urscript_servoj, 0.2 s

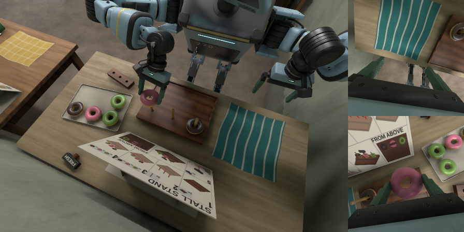R joints 149 41 -99 118 80 -86 87, 535 -178 971, 49 -10 -86, -18 -98 1, 80. L joints 145 57 -78 119 -64 110 -112, 402 261 1025, 0 0 -100, 0 -100 0, 110. Torso joints 305. Base. Camera 821 25 1509, -40 -14 -91, -34 94 0
servoj([2.6077, 0.7134, -1.7355, 2.0608, 1.4043, -1.5071, 1.5239]) # right
rq_move(70) # right
servoj([2.5238, 0.9949, -1.3546, 2.0817, -1.1202, 1.9127, -1.9540]) # left
rq_move(0) # left
set_torso([0.305])
set_base([0.000, 0.000, 0.0000])

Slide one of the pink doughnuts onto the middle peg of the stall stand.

servoj([2.5842, 0.6118, -1.7068, 2.0258, 1.4089, -1.4915, 1.5418]) # right
rq_move(74) # right
servoj([2.5234, 0.9951, -1.3547, 2.0820, -1.1204, 1.9119, -1.9540]) # left
